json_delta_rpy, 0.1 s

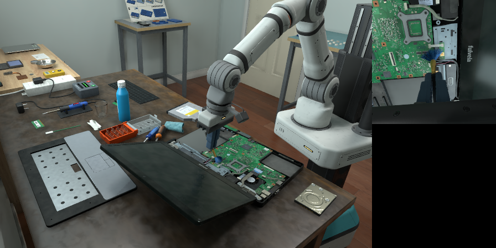R 626 136 67, 4 -9 -99, 93 36 0, 6. Base. Camera 1002 771 546, -36 -79 -49, -91 40 2

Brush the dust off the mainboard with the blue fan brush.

{"arm": {"position": {"x": 2.6, "y": -7.7, "z": -0.4}, "grip": 0.00}}
